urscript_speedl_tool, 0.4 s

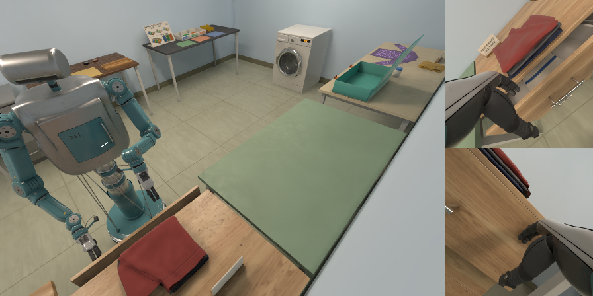R -674 1054 411, 31 89 -34, 60 -46 -65, 83, tips 15 -3 124, 21 96 125, 4 96 125. L -428 862 647, -9 99 10, -67 -14 73, 83, tips 15 2 124, 21 -96 125, 4 -96 125. Base. Camera 1745, -4 67 74, 100 7 0

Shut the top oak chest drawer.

speedl(in_tool([0.000, 0.066, 0.034, 0.00, 0.00, 0.00]), a=5) # right
rq_move(27) # right
set_thumb([0.000, 0.000, 0.000]) # right
set_index([0.000, 0.000, 0.000]) # right
set_middle([0.000, 0.000, 0.000]) # right
speedl(in_tool([0.000, 0.000, 0.000, 0.00, 0.00, 0.00]), a=5) # left
rq_move(34) # left
set_thumb([0.000, 0.000, 0.000]) # left
set_index([0.000, 0.000, 0.000]) # left
set_middle([0.000, 0.000, 0.000]) # left
set_base([0.000, 0.000, 0.000])
